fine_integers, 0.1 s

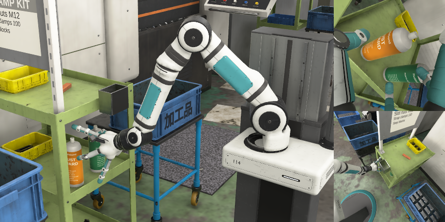R 270 -607 728, 7 -89 -46, -100 -9 1, 106, tips 0 -61 147, 112 -37 129, 36 49 147, -36 49 147, -113 -37 129. Camera 1400 523 1523, -76 -53 -37, -57 82 0
26965,-60668,72824,16332,-14827,9814,10624,0,-6134,14665,11248,-3668,12935,3571,4931,14681,-3593,4946,14681,-11253,-3667,12937

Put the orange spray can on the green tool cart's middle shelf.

26925,-59037,73032,16331,-14687,10037,11077,0,-6381,14665,11274,-3679,12909,3768,5178,14681,-3732,5187,14680,-11263,-3662,12929
